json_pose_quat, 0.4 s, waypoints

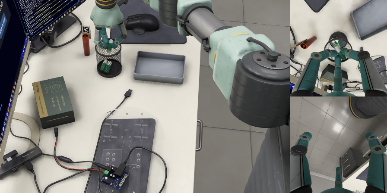R 519 -216 1038, 0 0 -100, 0 100 0, 142, tips 0 -82 147, 71 41 147, -71 41 147. L 548 572 850, 0 0 -100, 2 -100 0, 10, tips 0 17 146, 8 -7 143, -8 -7 143. Camera -431 359 1708, 67 6 -74, 12 -99 2
{"right": {"position": [0.519, -0.216, 1.038], "rotation": [0.001, 0.000, -1.000, 0.001], "gripper": 0.142, "thumb": [0.000, -0.082, 0.147], "index": [0.071, 0.041, 0.147], "middle": [-0.071, 0.041, 0.147]}, "left": {"position": [0.548, 0.572, 0.850], "rotation": [0.000, 1.000, 0.008, -0.002], "gripper": 0.010, "thumb": [0.000, 0.017, 0.146], "index": [0.008, -0.007, 0.143], "middle": [-0.008, -0.007, 0.143]}}

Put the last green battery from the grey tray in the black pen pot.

{"right": {"position": [0.519, -0.217, 1.038], "rotation": [0.000, 0.000, -1.000, 0.000]}, "left": {"position": [0.548, 0.572, 0.842], "rotation": [-0.001, 1.000, 0.009, -0.001], "gripper": 0.000, "thumb": [0.000, 0.009, 0.143], "index": [0.006, -0.004, 0.141], "middle": [-0.006, -0.003, 0.142]}}
